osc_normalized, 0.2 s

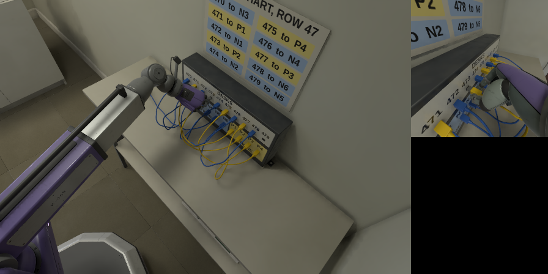R 789 232 162, 57 20 -80, 37 -93 3, 0, tips 19 36 122, 16 62 122, 7 33 70, -8 28 64, -17 31 56. Base. Camera 419 -312 873, 33 46 -82, 85 -52 5

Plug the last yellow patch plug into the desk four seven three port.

[0.032, 0.004, 0.003, 0.000, 0.000, 0.000, 1.00, -0.006, -0.001, -0.002, 0.000, 0.000, 0.000, 0.000, 0.000, 0.000, 0.000, 0.000, 0.000, 0.000, 0.000, 0.000, 0.000, 0.000, 0.000]
